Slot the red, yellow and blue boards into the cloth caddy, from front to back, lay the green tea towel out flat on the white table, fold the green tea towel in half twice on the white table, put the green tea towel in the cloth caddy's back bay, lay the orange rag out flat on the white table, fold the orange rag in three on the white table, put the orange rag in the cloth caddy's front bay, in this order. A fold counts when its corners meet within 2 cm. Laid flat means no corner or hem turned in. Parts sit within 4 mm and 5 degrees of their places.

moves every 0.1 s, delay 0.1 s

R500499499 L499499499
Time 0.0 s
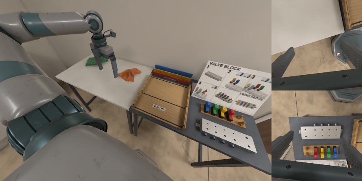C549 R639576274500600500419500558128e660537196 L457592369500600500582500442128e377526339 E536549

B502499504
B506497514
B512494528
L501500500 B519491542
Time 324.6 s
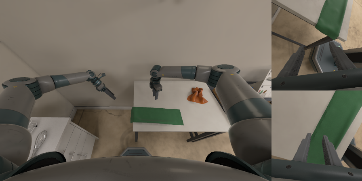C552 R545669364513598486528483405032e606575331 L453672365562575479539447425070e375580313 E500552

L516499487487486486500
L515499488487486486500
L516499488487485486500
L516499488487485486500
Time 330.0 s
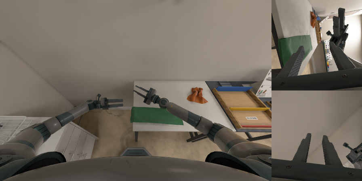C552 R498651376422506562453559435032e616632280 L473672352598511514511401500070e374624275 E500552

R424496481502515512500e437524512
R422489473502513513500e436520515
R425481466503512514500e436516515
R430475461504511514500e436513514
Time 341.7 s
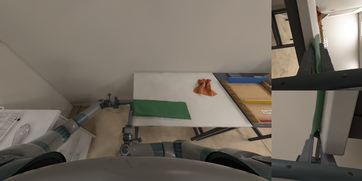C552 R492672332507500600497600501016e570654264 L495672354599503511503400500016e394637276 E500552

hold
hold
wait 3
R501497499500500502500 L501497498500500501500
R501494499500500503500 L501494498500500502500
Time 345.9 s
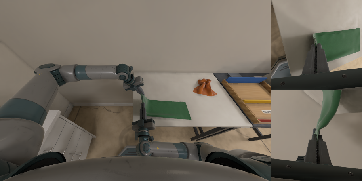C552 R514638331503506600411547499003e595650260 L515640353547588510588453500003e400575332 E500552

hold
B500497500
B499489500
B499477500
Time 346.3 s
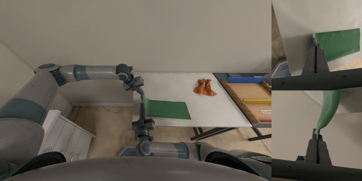C552 R514638331503506600412547499003e595650260 L515640353547588510588453500003e400575332 E500552

B498465501
B498454501
B497446500
L501499499 B497440500
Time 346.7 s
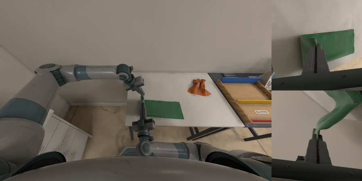C552 R514638331503506600412547499003e593650260 L516640353547588510588453500003e398575332 E500552

B497437500
B497437500
B497439500
B497443500
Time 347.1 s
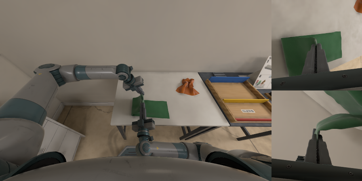C552 R513638331503506600411546499003e591650260 L515640353547588510588453500003e396575332 E500552

B497449500
B498458500
B499469500
B499481500
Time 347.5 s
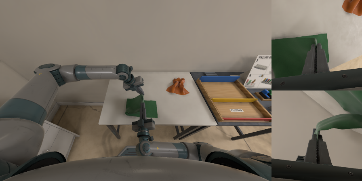C552 R513638331502506600411546499003e592650260 L514640353546588510589454500003e397575332 E500552

hold
R497499499
hold
hold
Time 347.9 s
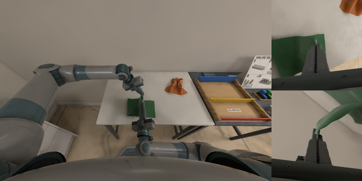C552 R513638331503506600412547499003e595650260 L514640353547588510588453500003e400575332 E500552

hold
hold
hold
hold
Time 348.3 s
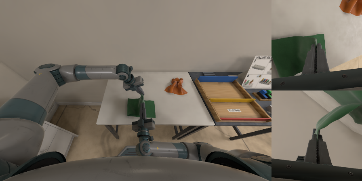C552 R513638331503506600411546499003e594650260 L515640353547588510588453500003e400575332 E500552

hold
R502500499500500501500 L501500499500500501500
R504502498500500503500 L503502499500500503500
R508504497500500507500 L506505499500500507500
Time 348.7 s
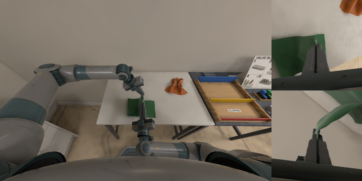C552 R514638331503507600411546499003e595650260 L515640353546588510588453500003e400575332 E500552

R511506496500500510500 L509508498500500511500
R514508496500500514500 L513511498500500515500
R517511496501501518500 L516514496501500518500
R519513496501501520500e522493490 L517516497501499520500
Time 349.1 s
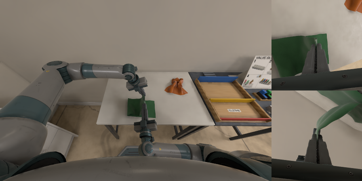C552 R517640330502507600407536499003e599649258 L518643353536593510593464500003e408573335 E500552

R519514495501501521500 L517517496501499522500
R519515495500500522500 L516517496501500522500
R518516495500500522500 L514517496501500522500
R517518495500500521500 L515517496501500522500
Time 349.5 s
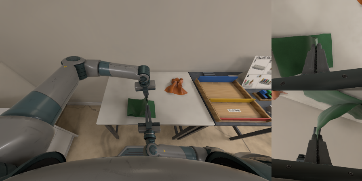C552 R523645329501507600401513500003e605647254 L523649352514599510599486500003e427571341 E500552

R516518496500500520500e519492492 L516518497501500521500
R516520497500500520500 L516518497501500521500
R517521497500500521500 L515518498501500521500e570501492
R517522497500500521500 L513519498501500521500
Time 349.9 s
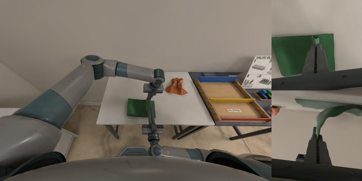C552 R528651328500507600400490500003e611644251 L528655351490599510600510500003e449570342 E500552

R516522497500500521500 L512519497501500521500
R514522497500500521500e514493495 L510520497501500521500
R512522498500500520500 L509519498501500520500
R510519498500500518500 L507517499501500518500
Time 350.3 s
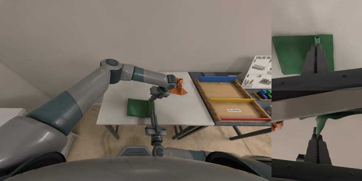C552 R533659328498506600405468500003e616641248 L532662351467594510595533500003e470572337 E500552

R507516499500500516500 L506513498501500515500
R505512499500500512500 L505509498501501512500
R503508499500500508500 L503506498501501508500
hold
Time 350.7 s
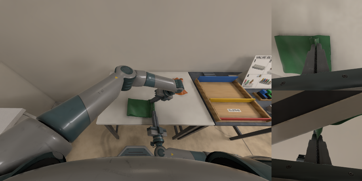C552 R536664328497506600412452500003e618640247 L534666351452587510588548500003e486577330 E500552

L500502499500500502500
L499502500
hold
hold
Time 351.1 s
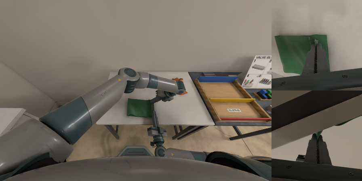C552 R536665328497506600413450500003e619640246 L534667351450586510586550500003e490578328 E500552

hold
R500498499500500500527 L501498499500500499527
R501497499500500499500 L502498499500500498500
R503495499500500498500 L505496500500500497500
R505492499500499497500 L508493500500500496500
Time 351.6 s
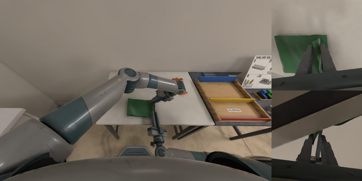C552 R536664328497506600413450500030e619640246 L535667351451586510587550500030e490578328 E500552

R508490499500499494500 L510490499500500493500
R511488498500500492500 L511488499500500490500
R514485498501500490500 L511484499500500488500
R516482499501500489500e517487504 L510479500500500486500
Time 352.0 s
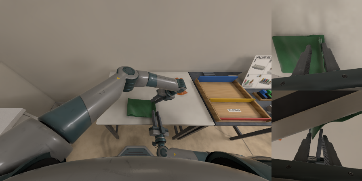C552 R539662328497507600411455500030e622638246 L538665351456589510590544500030e488576329 E500552

R516480500500500489500 L507475499500500485500
R515481501499500490500 L502473499500500484500
R513482502499500491500 L497473498500500484500
R511484502499500492500 L494472498500500484500
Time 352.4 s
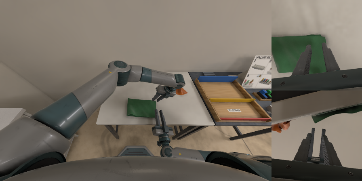C552 R544656328497507600406466500030e627634247 L541658351471595511596529500030e478572335 E500552

R510485502499500493500 L492472498500500485500
R510486502499500494500 L491473499499500486500
R510486502499500494500 L490473499499500487500
R510486502500500494500 L490473499499500487500
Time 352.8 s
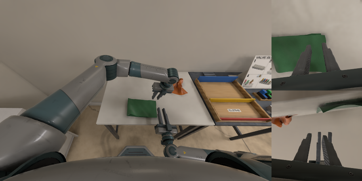C552 R548652329498509600404473500030e631631248 L539650350487599511599513500030e464568340 E500552

R508487502500500495500 L490476498500500489500
R506489502500500495500 L491478499500500490500
R505491501 L493483499500500492500
R504492501499500497500 L494486499500500493500
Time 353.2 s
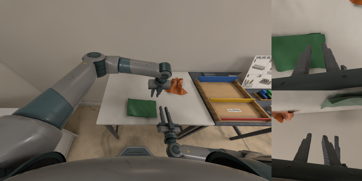C552 R551648330498509600402479500030e634628248 L536642350500599511600500500030e452566342 E500552

R503494500 L495490499
R502496500500500498500e504496506 L497492499500500496500
hold
hold
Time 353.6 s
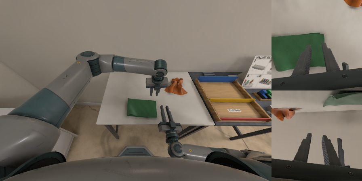C552 R552646330498510599402482500030e636627249 L535639350506599511600494500030e446565342 E500552

hold
L499499498
hold
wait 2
R499498500 L499499500
